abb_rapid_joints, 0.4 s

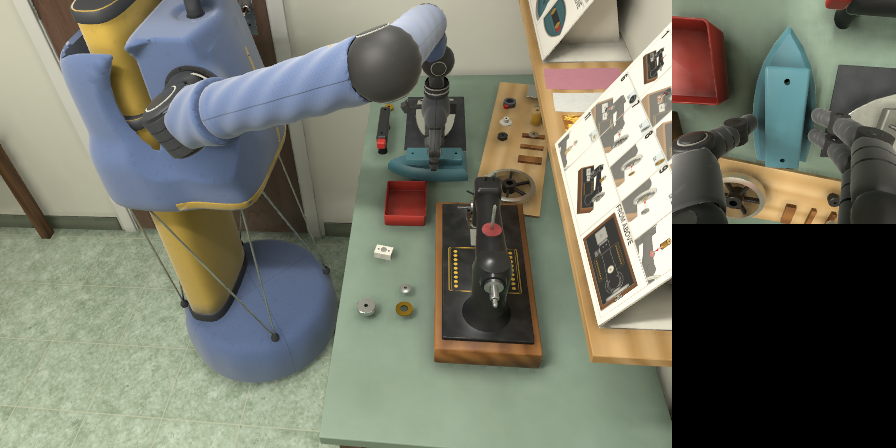R joints 118 19 -110 119 -69 19 94, 613 19 837, -1 0 -100, -8 100 0, 69, tips 0 -46 176, 15 45 178, -15 45 178. Torso joints 480. Base. Camera 702 -1211 1801, -21 68 -70, 97 21 -9
MoveAbsJ [118.0,19.3,-109.8,118.8,-68.7,18.5,93.8], vmax, fine, tool0;
g_MoveTo 69.0;
Set_thumb [0.0,-46.4,176.4];
Set_index [15.2,45.3,178.1];
Set_middle [-15.2,45.0,178.1];
Set_torso [480.1];
Set_base [0.0,0.0,0.0];

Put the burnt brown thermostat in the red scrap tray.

MoveAbsJ [119.2,19.4,-109.3,118.8,-69.1,19.5,90.2], vmax, fine, tool0;
g_MoveTo 69.8;
Set_thumb [0.0,-46.5,176.4];
Set_index [15.2,45.8,178.1];
Set_middle [-15.2,46.0,178.1];
Set_base [0.0,0.1,0.0];
